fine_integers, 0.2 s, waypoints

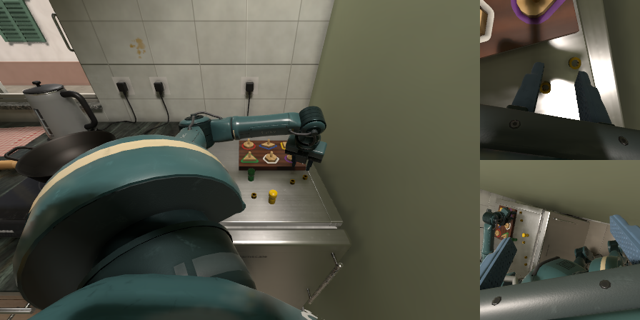R 187 -237 580, 60 31 -74, -2 -92 -40, 110. L 500 384 70, 29 18 -94, 54 -84 0, 38. Base. Head 60 38. Camera 72 75 469, 39 68 -62, 87 -50 0
18721,-23707,57953,-26141,2073,-8662,11000,50012,38390,6998,-28830,-8453,-5058,3759,0,0,0,10477,6645

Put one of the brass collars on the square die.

18716,-23710,57958,-26140,2071,-8658,11000,51290,36612,5997,-28835,-8457,-5105,3758,-11,-12,0,10470,6645
